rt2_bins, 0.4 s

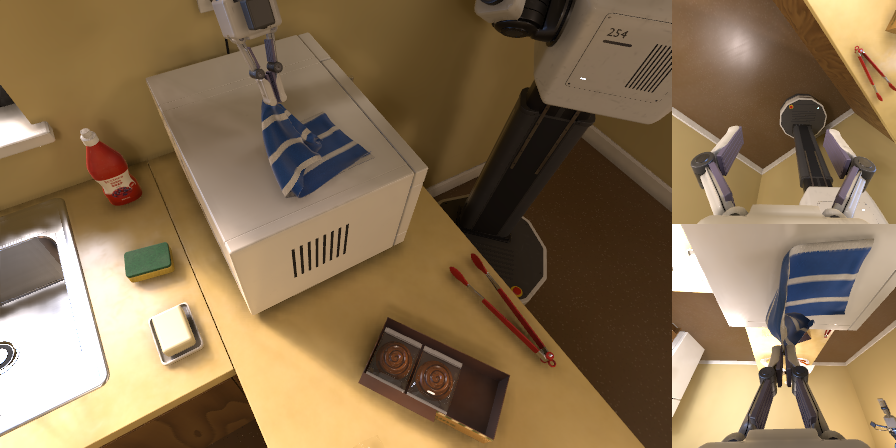R 579 -625 440, 30 36 -88, -78 63 0, 3. L 563 247 401, 0 0 -100, 0 -100 0, 96. Camera 1034 -419 844, -54 -12 -84, -27 96 4

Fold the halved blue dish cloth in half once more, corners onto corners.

0 127 129 127 128 128 128 248 128 128 128 128 128 128 0
